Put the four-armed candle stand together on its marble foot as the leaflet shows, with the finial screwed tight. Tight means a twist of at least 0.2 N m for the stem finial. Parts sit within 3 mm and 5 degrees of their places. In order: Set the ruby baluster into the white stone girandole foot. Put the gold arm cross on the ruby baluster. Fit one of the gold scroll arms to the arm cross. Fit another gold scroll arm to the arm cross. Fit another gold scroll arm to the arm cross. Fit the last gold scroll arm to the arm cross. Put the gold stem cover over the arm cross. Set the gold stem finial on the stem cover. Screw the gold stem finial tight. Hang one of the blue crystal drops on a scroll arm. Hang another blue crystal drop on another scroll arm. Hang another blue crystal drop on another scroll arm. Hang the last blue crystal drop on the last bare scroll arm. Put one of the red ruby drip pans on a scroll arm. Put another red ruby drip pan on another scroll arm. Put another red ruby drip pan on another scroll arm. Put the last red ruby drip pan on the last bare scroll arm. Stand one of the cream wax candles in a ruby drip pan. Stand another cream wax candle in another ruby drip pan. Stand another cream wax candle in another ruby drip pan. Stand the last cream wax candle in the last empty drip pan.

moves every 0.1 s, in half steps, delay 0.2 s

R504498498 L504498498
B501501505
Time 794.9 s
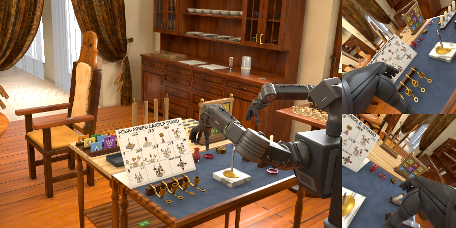C516 R609648749500600500460500592081t513490603i518589604m503589605r489590602l476588586e696608730 L538649663500600500539500408081t513510603i518411604m503410605r489410602l476412586e573615573

B505504517
B510509533
B515513548
B518516559
B520518566
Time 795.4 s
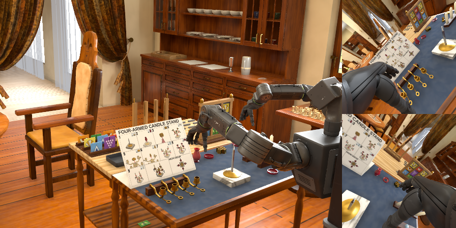C516 R595647745500600500452500588081t513490603i518589604m503589605r489590602l476588586e682608734 L531649653500600500547500412081t513510603i518411604m503410605r489410602l476412586e574615566

B520519568
B519518566
B517516559
B514512547
B510508532
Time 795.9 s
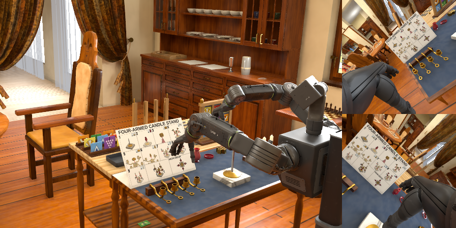C516 R556648726500600500433500574081t513490603i518589604m503589605r489590602l476588586e644607737 L516650622501600500567500426081t513510603i518411604m503410605r489410602l476412586e580615548

B504504515
hold
hold
hold
hold
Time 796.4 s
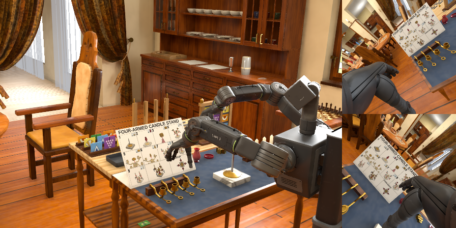C516 R548647720500600500428500570081t513490603i518589604m503589605r489590602l476588586e635607736 L514649614500600500571500430081t513510603i518411604m503410605r489410602l476412586e582615544

hold
hold
hold
hold
hold
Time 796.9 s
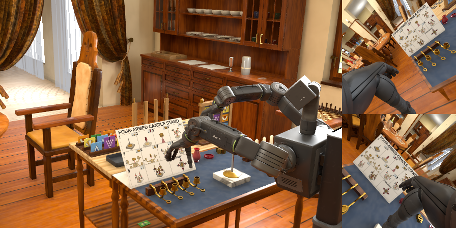C516 R548648720500600500428500570081t513490603i518589604m503589605r489590602l476588586e634608736 L514650614501600500571500430081t513510603i518411604m503410605r489410602l476412586e582615544

Ri501500500r500487501l500496502
Ri502500500m501500500r500463494l502476506
Rm502500500r502447471l505451493
Rr502459456l506450469
Rr502483463l504471462
Rr501497483l501493471
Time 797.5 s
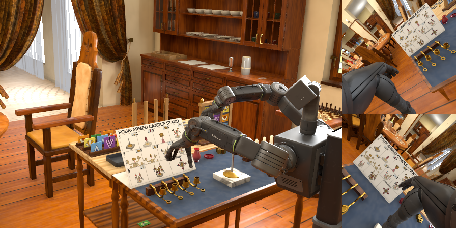C516 R548648721500600500428500570081t513490603i519589604m504589605r489552595l478562591e634608736 L514649614500600500571500430081t513510603i518411604m503410605r489410602l476412586e582615544

hold
R503500501t500501500i500496501m500498500r500499496l500501495
R503512521497504503500t500505501i500492501m500495500r500500496e509498505
R503530547492508508500m500495500e519496513
R502550580488512512500t500507501m500495500e531502526
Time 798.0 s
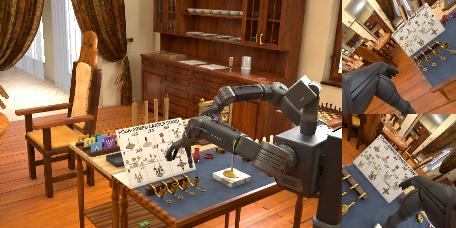C516 R548648721500600500428500570081t513490603i520588605m505589605r492533558l482533551e634608736 L514649614500600500571500430081t513510603i518411604m503410605r489410602l476412586e582615544

R501564607486514517500t500504501m500499500e534522542
R498572619483518521500t500516502i500493501m500493500r500500499l501500499
R497578623483518521500t500501500i500499500m500499500r499500500l501500500
R497580623484520522500t500513501i500493501m500493500r500500499l500500499
R500584624484520522500t500494499i500503500m500501500r500500501l500500501
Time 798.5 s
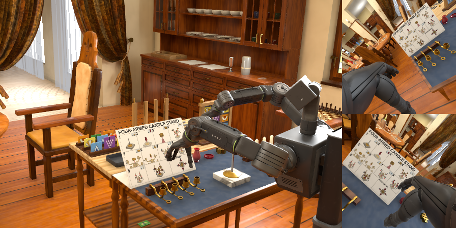C516 R547657736492599493434500575069t513499605i520580606m505583605r492534555l482533550e640610742 L514649614500600500571500430081t513510603i518411604m503410605r489410602l476412586e582615544

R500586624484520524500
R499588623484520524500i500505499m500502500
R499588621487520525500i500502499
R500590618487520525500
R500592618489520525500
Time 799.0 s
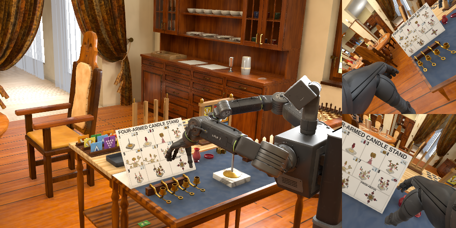C516 R545674760475595483445501583068t513499605i520580606m505581605r492534556l482533550e645625752 L514649614500600500571500430081t513510603i518411604m503410605r489410602l476412586e582615544

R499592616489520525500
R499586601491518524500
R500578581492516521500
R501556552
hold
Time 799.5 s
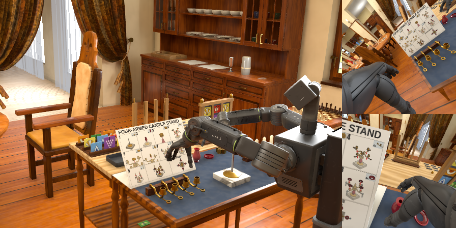C516 R543692784458588479456501590070t513498605i520581605m505580605r492534556l482533550e646641755 L514649614500600500571500430081t513510603i518411604m503410605r489410602l476412586e582615544

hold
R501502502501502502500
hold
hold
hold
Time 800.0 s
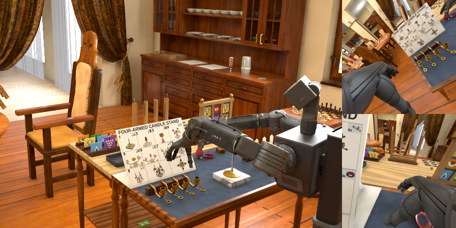C516 R543699790452585479460500592070t513498605i520581605m505580605r492534556l482533550e645648755 L514649614500600500571500430081t513510603i518411604m503410605r489410602l476412586e582615544

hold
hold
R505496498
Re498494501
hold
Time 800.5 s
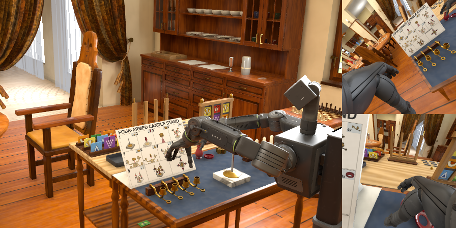C516 R543700790451585479460500592070t513498605i520581605m505580605r492534556l482533550e645648755 L514649614500600500571500430081t513510603i518411604m503410605r489410602l476412586e582615544

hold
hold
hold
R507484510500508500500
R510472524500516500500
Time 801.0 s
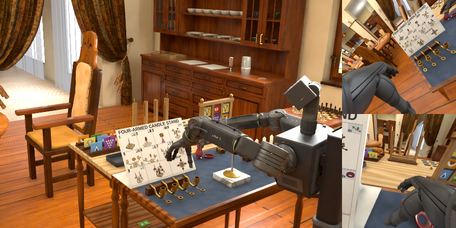C516 R543699790451585479460500592070t513498605i520581605m505580605r492534556l482533550e645647755 L514649614500600500571500430081t513510603i518411604m503410605r489410602l476412586e582615544

R518472547500528500500
R526484563501534502500
R527506560501534502500
R521524548500530500500
R514524527500520500500
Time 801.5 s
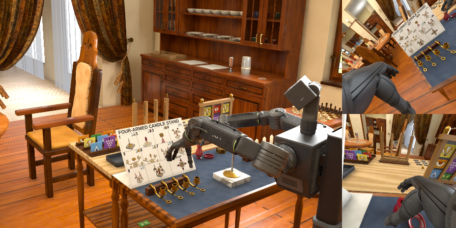C516 R546696798449585487474500597070t513498605i520581605m505580605r492534556l482533550e645645755 L514649614500600500571500430081t513510603i518411604m503410605r489410602l476412586e582615544

hold
hold
hold
hold
hold
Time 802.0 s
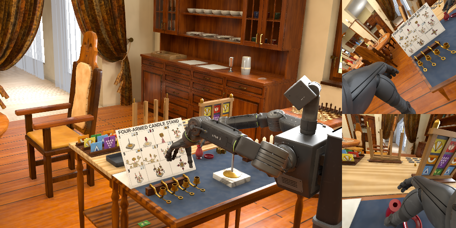C516 R548699803447585492485500599070t513498605i520581605m505580605r492534556l482533550e643647754 L514649614500600500571500430081t513510603i518411604m503410605r489410602l476412586e582615544

R503522501
R503544501e483520492
R502564499
R502568499
R504566498
R503556501
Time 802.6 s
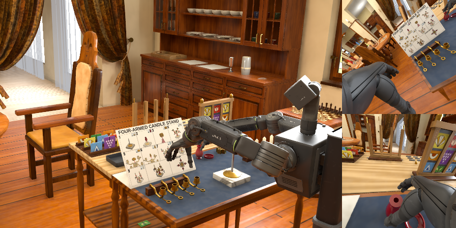C516 R547706803447585492485500599070t513498605i520581605m505580605r492534556l482533550e642650753 L514649614500600500571500430081t513510603i518411604m503410605r489410602l476412586e582615544

R504538500
hold
hold
hold
R502500499
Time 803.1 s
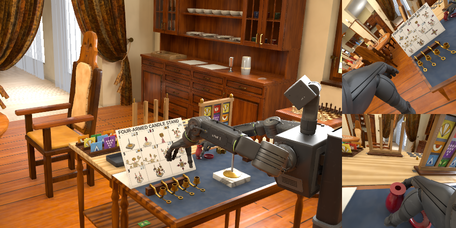C516 R547715803447585492485500599070t513498605i520581605m505580605r492534556l482533550e639656751 L514649614500600500571500430081t513510603i518411604m503410605r489410602l476412586e582614544

hold
hold
hold
Rt500504500i500494500m500494500
Rt500510500i500488500m500489500
Rt500510500i500487500m500488500
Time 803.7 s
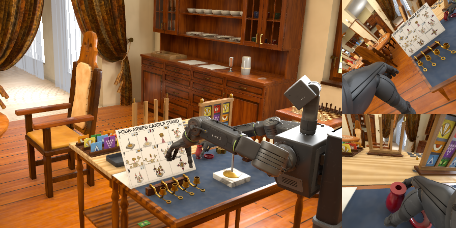C516 R547716803447585492485500599070t513498605i520580605m505580605r492534556l482533550e639656751 L514649614500600500571500430081t513510603i518411604m503410605r489410602l476412586e582614544

Rt500510500i500488500m500488500
Rt500509500i500495500m500490500
Rt500509500i500495500m500495500
Rt500500499i500498500m500499500
R504496498t501508498i500494499m500496498r500500498l500500499
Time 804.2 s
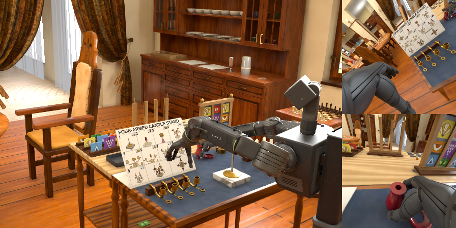C516 R547716803447585492485500599042t513510605i520566605m505564606r492534556l482533550e639656751 L514649614500600500571500430081t513510603i518411604m503410605r489410602l476412586e582614544

R504484498t501516497i499490498m500492497l500500498
R505466498t502520497i499490498m500491497r500500497l501500498
R511442486500496500500t502522496i499488498m500489497l501500498
R518424470500490500500i499488498r500500498l501500498
R531412447500484500500i499487498r500500498e566430536 Le498500501
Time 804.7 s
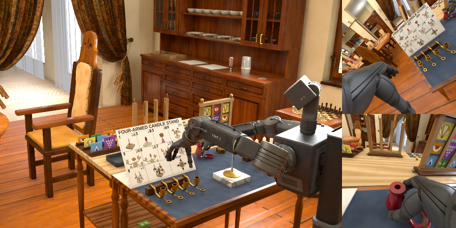C516 R547713803447585492485500599040t512511604i520564605m505563605r492534554l482533548e640655752 L514649614501600500571500430081t513510603i518411604m503410605r489410602l476412586e582615544

R542406427500480500500i499488498r500500498l500500498e584424537
R555406410500478500500e591426534
R559408402500476500500r500500498l500500498e595434526
R563414396497476499500e591442519
R562420392497476499500r500500498l500501498e582450512
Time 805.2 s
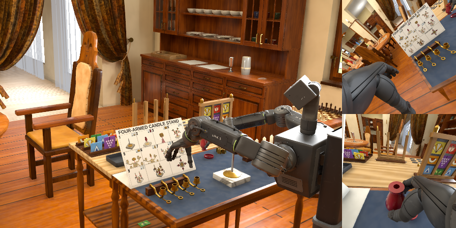C516 R554696790448585487475499597039t512511604i520563605m505562605r492533551l482533546e653642759 L514649614501600500571500430081t513510603i518411604m503410605r489410602l476412586e582614544

R561424390497476499500e579454507
R561426390497476499500
R563430389499476498500t503522496r500501499l500501499
R564432387499476498500
R565436384499474498500e561470495
